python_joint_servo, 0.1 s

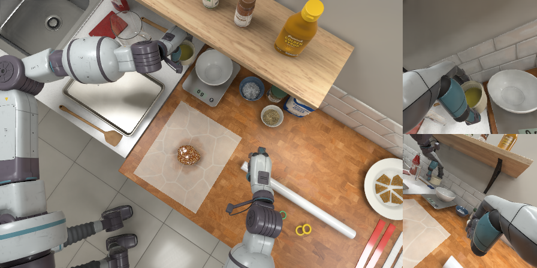R joints 121 12 -81 74 99 -38 -10, 848 280 1035, 9 40 -91, 37 84 40, 0, tips 30 54 100, 26 59 153, 8 55 93. L joints -39 91 82 101 53 -78 74, 683 729 1030, 18 3 -98, -51 -85 -12, 81, tips 21 -5 153, 30 -107 155, 6 -105 154. Torso joints 343. Camera 655 259 1988, 3 15 -99, 98 -20 0
right.servo_j([2.116, 0.218, -1.419, 1.295, 1.723, -0.656, -0.178])
right.gripper.move(0.000)
right.move_thumb(0.030, 0.054, 0.100)
right.move_index(0.026, 0.059, 0.153)
right.move_middle(0.008, 0.055, 0.093)
left.servo_j([-0.673, 1.590, 1.427, 1.756, 0.925, -1.363, 1.287])
left.gripper.move(0.081)
left.move_thumb(0.021, -0.005, 0.153)
left.move_index(0.030, -0.107, 0.155)
left.move_middle(0.006, -0.105, 0.154)
torso.move(0.343)

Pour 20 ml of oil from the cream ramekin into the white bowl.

right.move_thumb(0.030, 0.055, 0.100)
right.move_index(0.026, 0.060, 0.154)
left.servo_j([-0.672, 1.604, 1.424, 1.754, 0.917, -1.374, 1.292])
left.gripper.move(0.066)
left.move_thumb(0.022, -0.024, 0.153)
left.move_index(0.029, -0.095, 0.154)
left.move_middle(0.006, -0.100, 0.154)
